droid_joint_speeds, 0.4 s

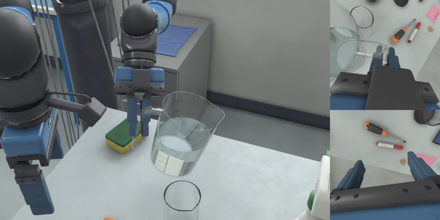R joints 0 49 65 0 -114 108, 684 -216 1143, 0 0 -100, 95 -31 0, 94. L joints -29 6 108 -4 -68 19, 560 -35 1067, 66 -29 -70, -24 -96 17, 14. Torso joints 819. Camera 1092 -190 1568, -72 29 -63, 38 92 -2

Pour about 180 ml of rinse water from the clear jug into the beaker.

[0.00, 0.00, 0.00, 0.00, 0.00, 0.00, 0.00, 0.07, 0.02, 0.00, 0.62, -0.01, -0.49, 1.00, 0.000]
